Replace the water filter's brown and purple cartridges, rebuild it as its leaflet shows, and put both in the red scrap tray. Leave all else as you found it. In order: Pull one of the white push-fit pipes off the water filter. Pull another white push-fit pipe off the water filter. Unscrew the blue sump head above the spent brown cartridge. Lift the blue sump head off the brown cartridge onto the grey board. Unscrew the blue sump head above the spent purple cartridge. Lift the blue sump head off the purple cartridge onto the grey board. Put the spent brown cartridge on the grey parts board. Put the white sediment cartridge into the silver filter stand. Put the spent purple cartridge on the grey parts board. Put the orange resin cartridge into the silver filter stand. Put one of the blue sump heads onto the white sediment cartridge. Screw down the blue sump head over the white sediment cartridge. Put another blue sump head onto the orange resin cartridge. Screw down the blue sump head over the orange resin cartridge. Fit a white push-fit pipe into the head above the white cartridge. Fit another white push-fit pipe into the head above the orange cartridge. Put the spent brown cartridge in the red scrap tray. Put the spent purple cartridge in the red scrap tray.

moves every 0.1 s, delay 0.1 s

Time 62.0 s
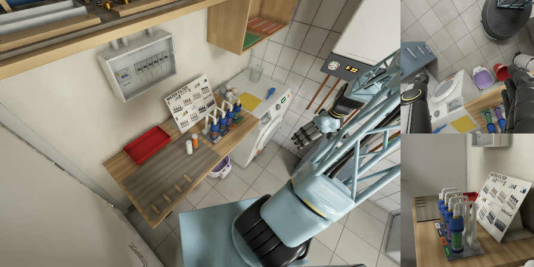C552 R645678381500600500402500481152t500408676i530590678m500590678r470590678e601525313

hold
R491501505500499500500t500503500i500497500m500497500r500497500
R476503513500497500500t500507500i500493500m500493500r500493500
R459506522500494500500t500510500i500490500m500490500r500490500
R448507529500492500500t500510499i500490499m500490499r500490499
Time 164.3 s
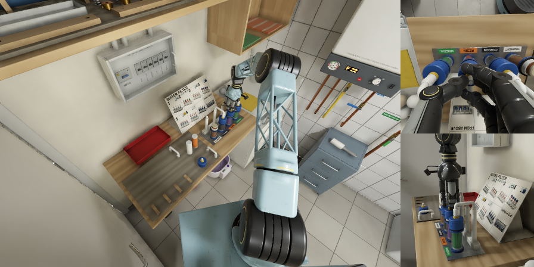C552 R558715482500600500425499434006t500492675i530496673m500521679r470497673e564584385

R500500498501529500500t500499500i500502500
R500501498501540500500i500502500r500502500
R499500498500547499500t500499499i500502500m500501499r500503500
R500500498500550500500t500494499i500507501m500504499r500508501
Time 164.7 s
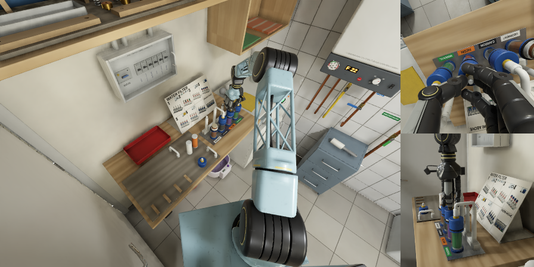C552 R558715481500600500406500465010t500489675i530498673m500523679r470498673e561582385

R499500498500551500500t500488500i500517503m500507499r500516503e476497501
R499500497500551500500t500486500i500519504r500518504
R498499498500550500500t500491501i500515504m500502500r500515504
R499499498500550500500t500496501i500509503m500499500r500509502
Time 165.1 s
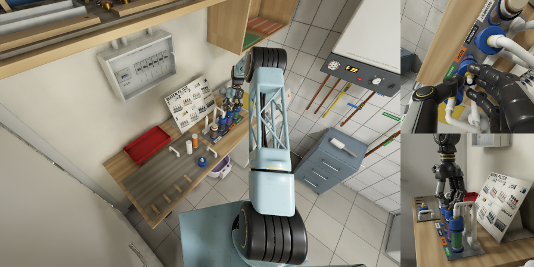C552 R557715480500600500410500543028t500478675i530514676m500529678r470514676e550580385

R499500498500550500500m500498500
R499500499500551499500m500497500
R498500500500551499500m500497500
R498500500500550500500i500501500m500497500r500501500
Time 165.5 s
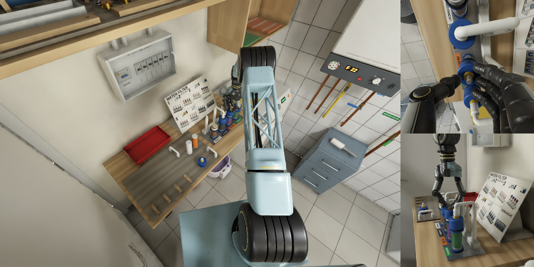C552 R557715480500600500452500588028t500476676i530520678m500527678r470521678e544580385

R498500500500550500500m500497500
R498500500500551500500m500497500
R497500500500551500500m500497500
R499500500500550500500
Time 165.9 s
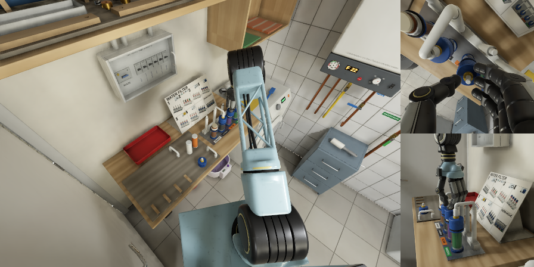C552 R556715480500600500530500595024t500476676i530521678m500523678r470521678e534582386

R500500501500549500500
R500500501500548499500
R499500501501548499500
R499500501501548499500e479508500
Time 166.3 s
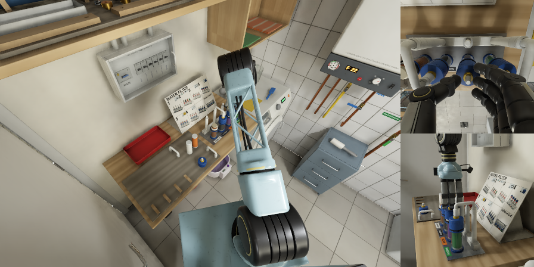C552 R555715480500600500584500554022t500476676i530521678m500522678r470521678e527585386

R500500501500548500500
R500500501500548500500
R501500501500548500500
R500500500500549500500
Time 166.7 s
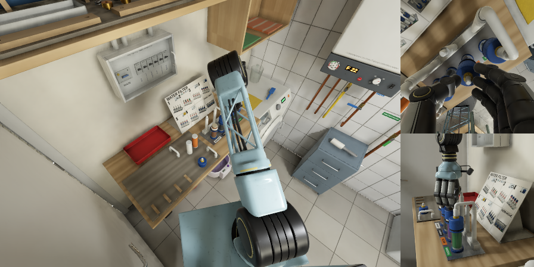C552 R555715481500600500600500498022t500476676i530521678m500521678r470522678e522588386

R501500500500548499500
R500500501500545499500
R500500500501537499500
R500500500501521500500
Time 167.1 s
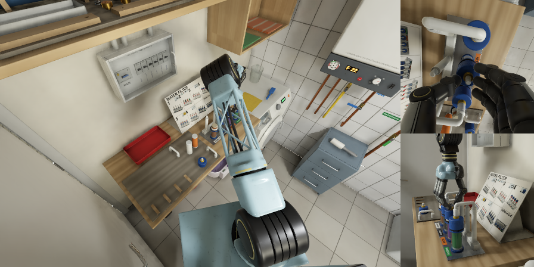C552 R555715481500600500572500431022t500476676i530521678m500521678r470522678e516592386

R500500500500507500500
hold
hold
Ri500499500m500499500
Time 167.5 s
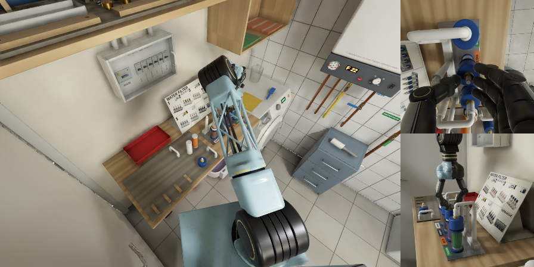C552 R555715481500600500564500423022t500476676i530521678m500521678r470522678e515592386

Rt500504500i500496500m500495500r500497500
R501500500t500505500i500495500m500495500r500496500
Rt500505500i500495500m500495500
Rt500505500i500495500m500499500r500496500
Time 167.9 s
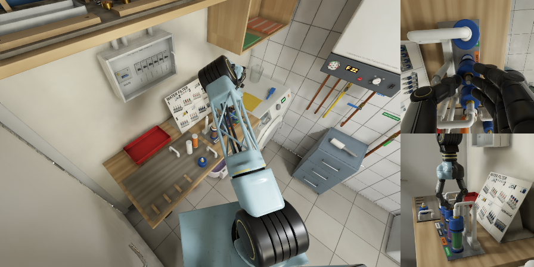C552 R555715481500600500564500423017t500478676i530518678m500518678r470519678e515592386

Rt500505500i500495500r500496500
Rt500505500i500495500r500496500
Rt500505500i500495500r500496500
Rt500505500i500495500r500496500
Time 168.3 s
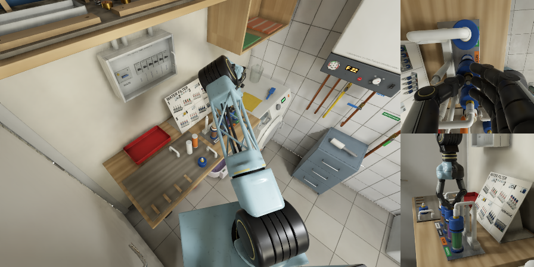C552 R556715481500600500564500423010t500484676i530512678m500518679r470515678e516592386

Rt500499500i500495500r500496501
Rr500496501
R500500500r500495500
R498500501t500507498i500498499m500496499r500498499
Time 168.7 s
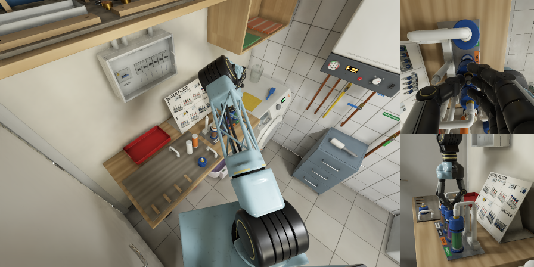C552 R555715481500600500564500423011t500484676i530507678m500518679r470510679e515592386

R498500502t500514495i500495497m500493497r500496497
Rt500519492i500492496m500489496r500494496
R499499500500489500500m500488496e500499500
R500499499500474500500i500495498m500486495r500496498
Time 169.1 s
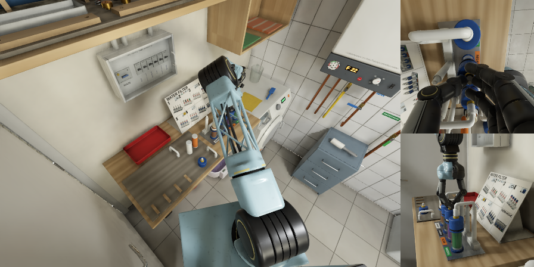C552 R555715482500600500565500424006t500490675i530501675m500519679r470504675e515593386

R500499498500461500500m500485495
R500499497500455501500
R500499497500453501500r500499500
R501499498500453501500
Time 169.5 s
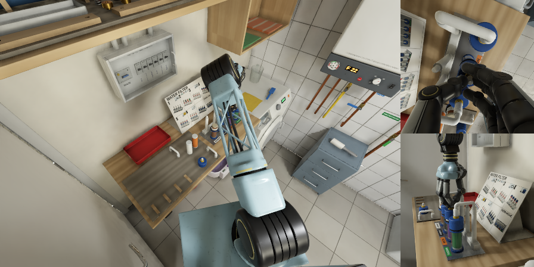C552 R555715481500600500595500468006t500490675i530497674m500520679r470502674e520589386

R501499497500453500500e512490499
R501499498500452500500
R502499498500452500500
R502499498499452501500
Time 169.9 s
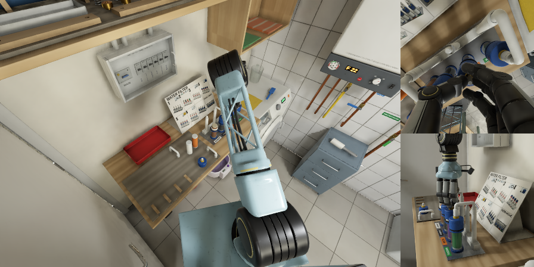C552 R555715480500600500597500526006t500490675i530497674m500520679r470501674e524586386

R503499498499452501500
R503499499500451500500
R503499499500450500500
R503499500500450500500e518495500
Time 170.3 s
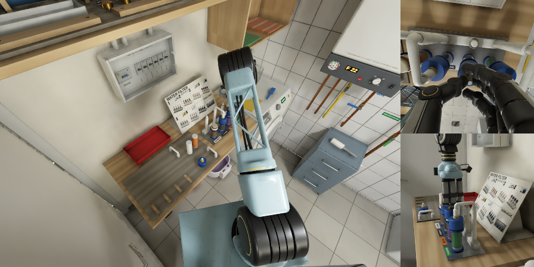C552 R555715479500600500559500581006t500490675i530497674m500519679r470501674e531582385

R504499500499451501500m500484494
R504499500499451501500
R504499501500450500500
R503499501500450500500
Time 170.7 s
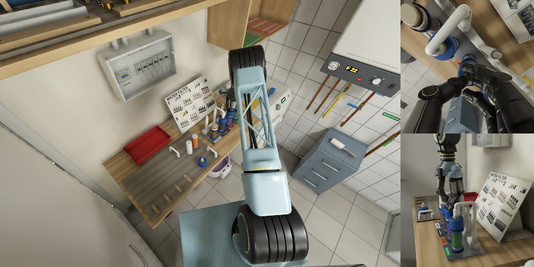C552 R556715479500600500484500599006t500490675i530497674m500519679r470501674e541580385

R503499502500450500500
R503500503499450500500
R503499503499449500500
R502499503500448500500
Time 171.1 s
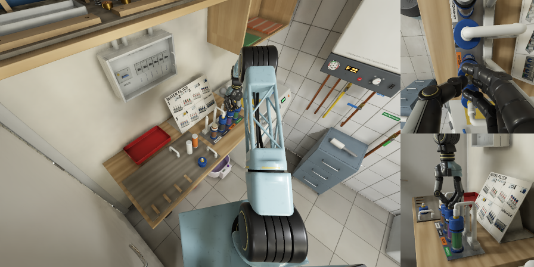C552 R557715480500600500424500565006t500490675i530497674m500520679r470501674e550580385

R502500503500448501500e519502499
R501499503500449500500
R500499503500450500500t500512494m500482494
R500499503500453500500
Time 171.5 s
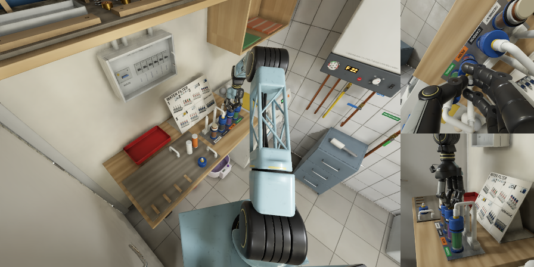C552 R558715481500600500400500506006t500491674i530497674m500521679r470501674e555580385

R500500502499457500500
R500499501500469500500
R499498501500485500500
R501497500
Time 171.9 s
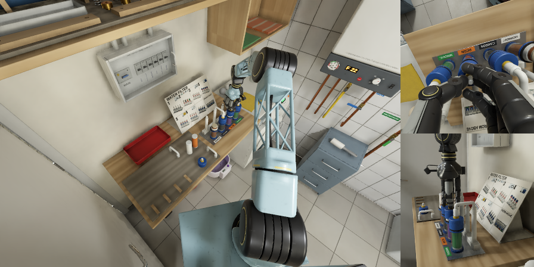C552 R558714481500600500415500448006t500491674i530497674m500521679r470501674e562582384

R500498500
hold
hold
R500499499
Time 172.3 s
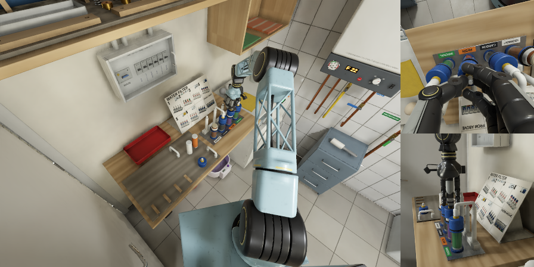C552 R558714482500600500415500447006t500491674i530497674m500520679r470501674e562582385

R500495500
R500489500
R500480500
R500476500t500510495m500481492
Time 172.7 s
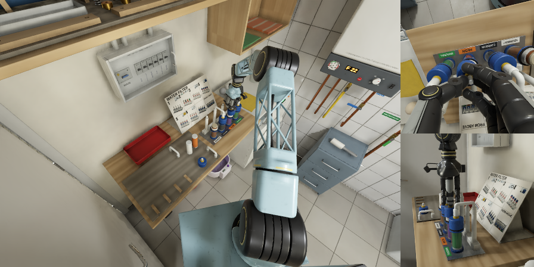C552 R558712481500600500415500448006t500492674i530497674m500521679r470501674e562581384

R500481500
hold
hold
hold
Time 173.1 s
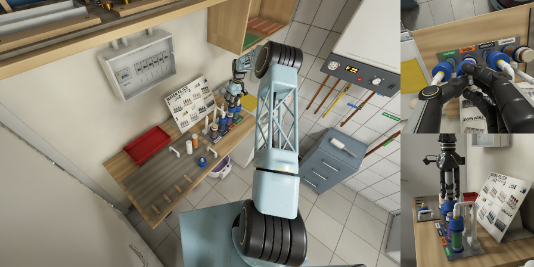C552 R558705481500600500415500448005t500492674i530497674m500520679r470501674e562577382

hold
hold
R499483499
R498466498
R492453490
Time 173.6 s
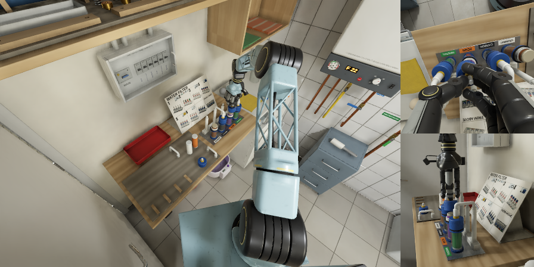C552 R558701481500600500415500447005t500492674i530497674m500520679r470501674e562573380

R485455480
R475467469499500501500
R468480461
R464493456498500502500t500509496m500480492
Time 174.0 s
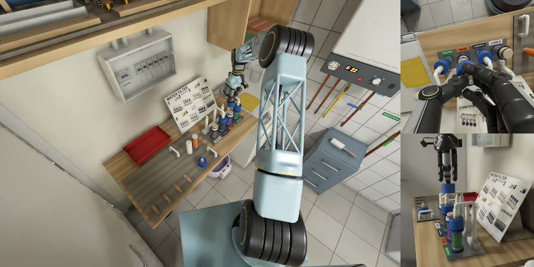C552 R550686472499600500415499448005t500492674i530497674m500520679r470501674e559557372

R464497455
R464502454
R464503454499500502500
R463507455
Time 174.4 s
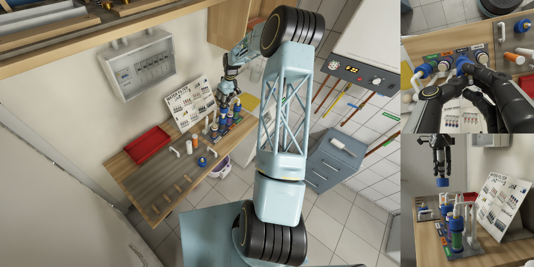C552 R538685456498600499415498448006t500491674i530497674m500520679r470501674e555548365

R465510456498500502500
R465513456
R465514456498500502500
R465514456
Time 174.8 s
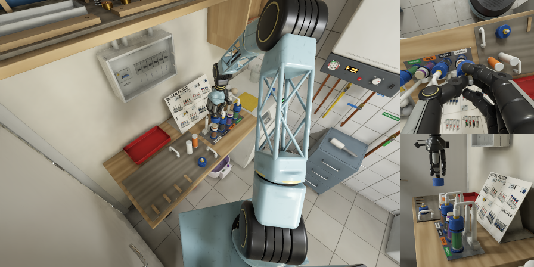C552 R523689438496600498415496448006t500491674i530497674m500520679r470501674e549541359

R466515456499500502500
R465515457e480493492
R465515457499500502500e479494493
R464515456
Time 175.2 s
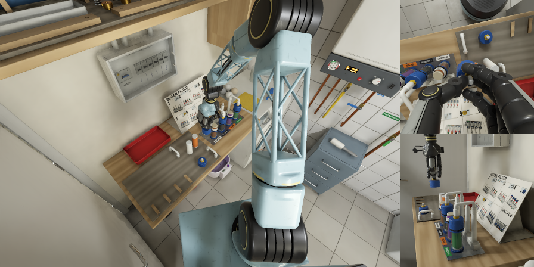C552 R507696419494600497415493448006t500491674i530497674m500520679r470501674e540536355

R466515456499500502500
R466515457
R467516458499500502500
R468524461
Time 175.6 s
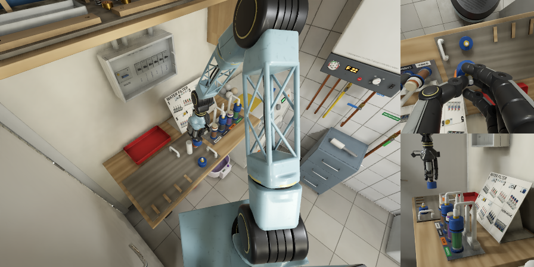C552 R492703401492600497415491448006t500491674i530497674m500520679r470501674e531535353

R473534465498499501500
R478544472t500509497m500479491
R483549478499500501500
R487552483
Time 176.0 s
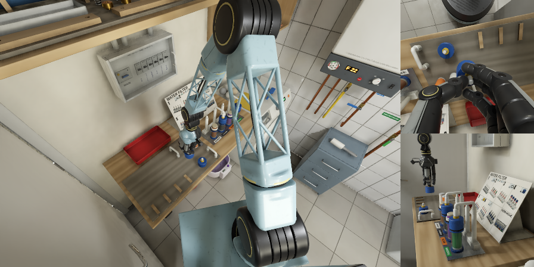C552 R482717388491599495416489447006t500491675i530497674m500520679r470501674e519544360

R490551487
R494545492
R498535497
R500524499
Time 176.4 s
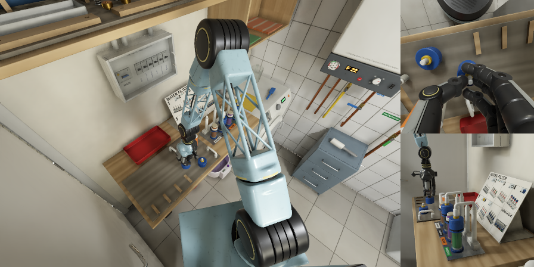C552 R478737383490599494415489448006t500491675i530497674m500520679r470501674e511559369

R501515499
R500507500
hold
R500501500
